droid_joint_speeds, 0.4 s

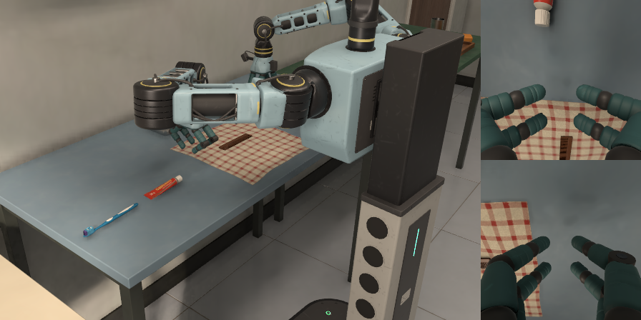R joints 110 37 -118 88 -72 76 -49, 525 -192 83, -1 0 -100, 7 -100 0, 24, tips 19 -20 131, 19 20 131, -19 20 131, -19 -20 131. L joints 98 61 -103 120 -90 82 65, 412 217 55, 1 -1 -100, 99 10 1, 29, tips 19 22 109, 19 -23 109, -19 -22 109, -19 22 109. Torso joints 653. Base. Camera -588 1058 715, 62 -63 -47, -72 -70 0

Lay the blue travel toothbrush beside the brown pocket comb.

[-0.01, 0.00, 0.00, -0.01, 0.00, 0.00, 0.00, 0.79, 0.000, 0.000, 0.000, 0.000, 0.000, 0.000, 0.000, 0.000, 0.000, 0.000, 0.000, 0.000, 0.06, 0.68, -0.06, 0.01, -0.07, 0.09, -0.64, 0.74, 0.000, 0.000, 0.000, 0.000, 0.000, 0.000, 0.000, 0.000, 0.000, 0.000, 0.000, 0.000, 0.002, 0.000, 0.000, 0.000]
